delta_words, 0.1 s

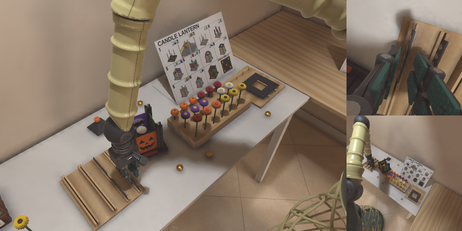R -154 809 494, 0 100 0, -73 0 -68, 22. Base. Camera 878, 0 73 69, 100 0 0

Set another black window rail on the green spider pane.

R down 25 away 2 tipaway 0 close 1 B500500500
